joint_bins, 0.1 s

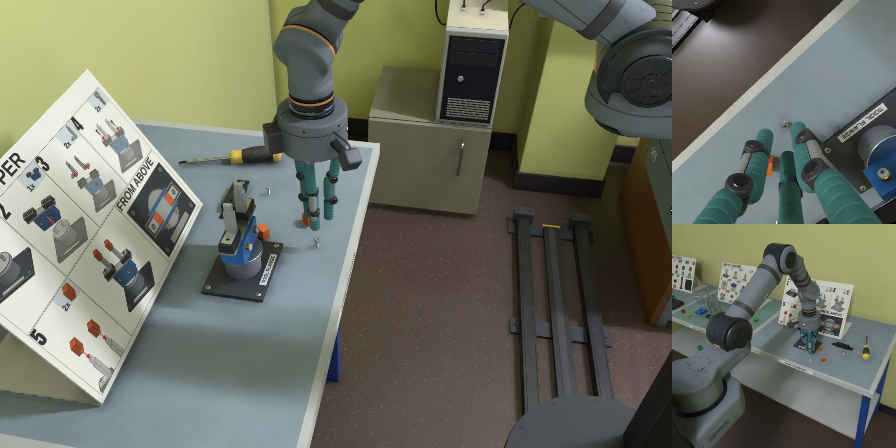R joints -2 8 53 95 -10 38 -16, 616 -34 74, -1 0 -100, -1 100 0, 22. Torso joints 825. Base. Camera 436 707 733, 15 -73 -67, -98 -19 -1

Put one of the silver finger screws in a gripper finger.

128 128 132 127 129 125 129 44 128 128 128 128
